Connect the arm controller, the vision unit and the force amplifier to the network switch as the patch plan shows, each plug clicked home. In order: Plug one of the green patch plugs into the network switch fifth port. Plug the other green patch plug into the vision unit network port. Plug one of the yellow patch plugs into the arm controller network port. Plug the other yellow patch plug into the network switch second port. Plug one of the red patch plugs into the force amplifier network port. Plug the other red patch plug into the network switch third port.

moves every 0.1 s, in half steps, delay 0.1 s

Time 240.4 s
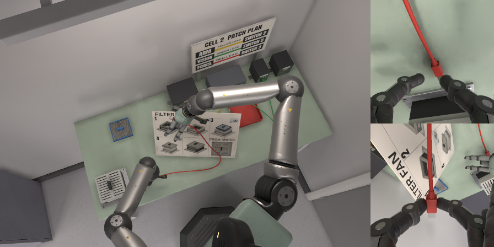C571 R483819364461592510474500403010t500485644i523586642m500512646r477578645e584742361 L436895309469595498497497400020t500519644i523402633m500482647r477402633e435790251

L496510494499472502500
L495512496501476503500
L497516497501486503500
L500522496
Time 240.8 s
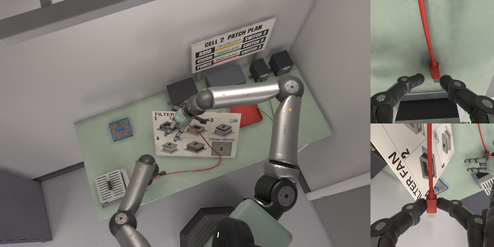C571 R483819365461592510474500403010t500485644i523586642m500512646r477578645e584742361 L435898309468594493514497401020t500519644i523402633m500482647r477402633e439793253

L500524496
L499522497
L501512498
hold
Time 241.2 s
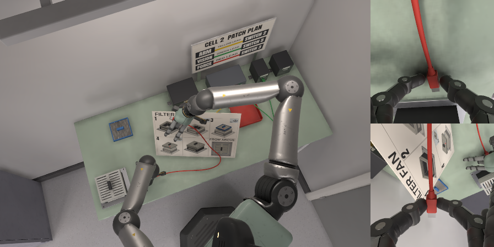C571 R483819364461591510474500403010t500485644i523586642m500512646r477578645e584742361 L435901309467594493514497401019t500520644i523402633m500483646r477402633e441795253

Lt500498501m500502501
Lt500496501m500503501
L502510495
Lt500495500m500504500
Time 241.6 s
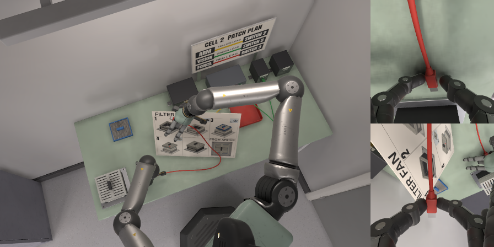C571 R483819364461592510474500403010t500485644i523586642m500512646r477578645e584742361 L435901309467594493514497401018t500519645i523402633m500483647r477402633e441795253

Lt500494500m500505500
L502510496501500498500t500494499m500505500
Lt500494499m500499500
Lt500491496i500496497m500511495r500497497
